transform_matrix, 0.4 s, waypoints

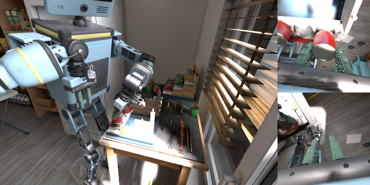R 298 -247 257, 0 0 -100, 1 -100 0, 28. L 342 -103 125, -41 -6 -91, 9 -100 3, 52. Base. Camera 720 -542 551, -44 77 -46, 86 51 2
right matrix: 1.000 0.014 0.002 0.298 0.014 -1.000 0.000 -0.247 0.002 0.000 -1.000 0.257; gripper: 0.028
left matrix: 0.909 0.087 -0.408 0.342 0.068 -0.996 -0.060 -0.103 -0.411 0.027 -0.911 0.125; gripper: 0.052
base: 0.000 0.000 0.000

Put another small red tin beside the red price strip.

right matrix: 1.000 0.014 0.002 0.299 0.014 -1.000 0.000 -0.247 0.002 0.000 -1.000 0.256
left matrix: 0.909 0.085 -0.407 0.344 0.066 -0.996 -0.060 -0.102 -0.411 0.028 -0.911 0.107; gripper: 0.043
